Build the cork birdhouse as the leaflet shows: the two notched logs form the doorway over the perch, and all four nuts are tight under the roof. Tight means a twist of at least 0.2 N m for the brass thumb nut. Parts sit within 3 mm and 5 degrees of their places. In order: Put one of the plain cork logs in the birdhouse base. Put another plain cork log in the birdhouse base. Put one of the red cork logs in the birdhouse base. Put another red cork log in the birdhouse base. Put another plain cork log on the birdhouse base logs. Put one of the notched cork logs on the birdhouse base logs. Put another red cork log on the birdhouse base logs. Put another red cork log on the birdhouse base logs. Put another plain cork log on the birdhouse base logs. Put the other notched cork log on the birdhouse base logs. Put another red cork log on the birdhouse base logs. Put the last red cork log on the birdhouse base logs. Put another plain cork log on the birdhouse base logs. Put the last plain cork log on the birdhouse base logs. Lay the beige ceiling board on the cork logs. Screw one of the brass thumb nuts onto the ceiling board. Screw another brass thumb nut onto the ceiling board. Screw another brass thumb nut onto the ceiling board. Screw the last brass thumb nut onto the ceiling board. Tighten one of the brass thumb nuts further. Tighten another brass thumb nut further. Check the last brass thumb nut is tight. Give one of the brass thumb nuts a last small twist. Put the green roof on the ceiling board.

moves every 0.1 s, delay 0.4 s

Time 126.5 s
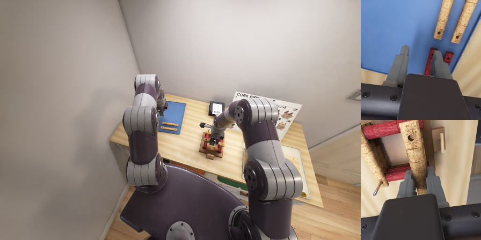C555 R553690340500600500471500404021e555572306 L469690401499599510480510402038e471581348 E526555

hold
L500498498
L500498498
R501498498
hold
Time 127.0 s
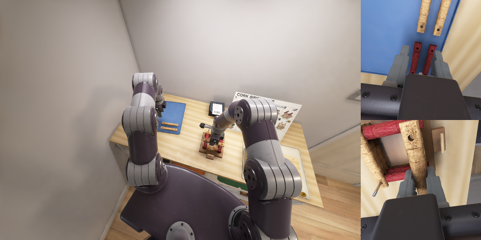C555 R553690340500600500471500404021e555572306 L467688397500600500482500402038e470581348 E526555

hold
hold
R502493499504500499500
R504489499507500498500
R504494498507500497500
R502501498507500498500
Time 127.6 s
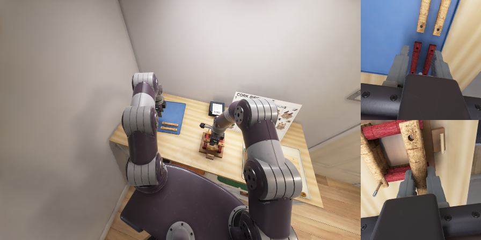C555 R554690340500600500471500404021e555572306 L467688397500600500482500402038e470580348 E526555

R500506498505500499500
R500508499
R500505499
hold
hold
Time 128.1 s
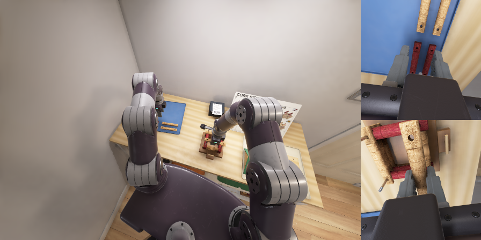C555 R555688340503599511471512405021e555569304 L467688397500600500482500402038e470580348 E526555

R501500498501500500500
R502501498
R501502498
R501504498
R500505498
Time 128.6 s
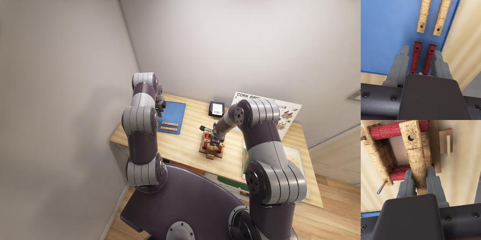C555 R555690340504599512471513405021e554570304 L467688397500600500482500402038e470580348 E526555

R500505498
R500503499
hold
hold
R500509499
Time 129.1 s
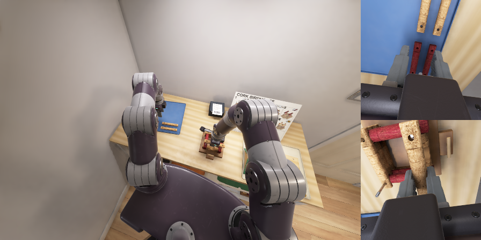C555 R555693340504599512471513405021e554572305 L467688397500600500482500402038e470580348 E526555

R500520499
R501522499
R501519499
R501514499
R500510499500500500514
